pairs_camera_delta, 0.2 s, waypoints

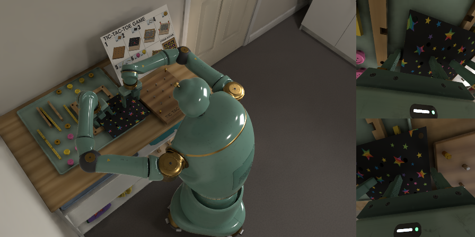R -243 -90 1626, -9 60 79, 73 -50 46, 75. L -368 0 1571, 16 40 90, 72 -67 17, 75. Base. Camera 1386, 5 -53 -85

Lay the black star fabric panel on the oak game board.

R: position x=+2 y=+0 z=+1 rotation rx=-1.2 ry=-0.9 rz=+1.1 | L: position x=+0 y=+0 z=+0 rotation rx=+0.4 ry=-0.3 rz=+0.0 | base forward=+0 left=+0 turn_left=+0.0
